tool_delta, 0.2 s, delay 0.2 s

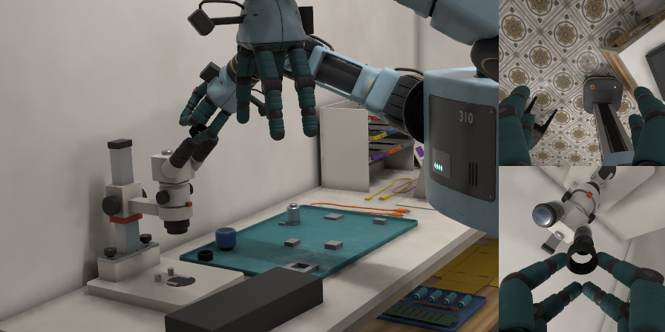R -112 219 1436, -66 64 39, -8 46 -89, 27, tips 19 -22 130, 19 22 130, -19 7 126, -19 -7 126. L 22 137 913, 0 100 0, -28 0 96, 112, tips 19 66 131, 19 -66 131, -19 -66 131, -19 66 131. Base. Camera 567, -1 20 98, 100 5 0

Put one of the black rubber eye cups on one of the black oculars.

R501502506500500500485t500510497i497484494m500499499r500501500 L500500500500500500500 B500500500
